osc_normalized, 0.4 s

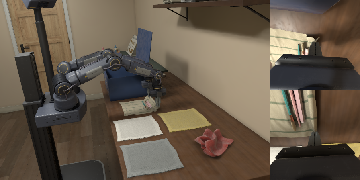R 670 -140 39, 0 0 -100, 100 1 0, 2. L 664 62 40, -1 0 -100, 100 1 -1, 2. Base. Camera 247 -1635 711, 17 93 -33, 98 -20 -8

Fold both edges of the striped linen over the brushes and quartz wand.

[-0.112, -0.004, 0.078, 0.008, -0.018, -0.014, 1.00, -0.108, 0.005, 0.074, 0.008, -0.037, 0.000, 1.00, 0.000, 0.000, 0.000]
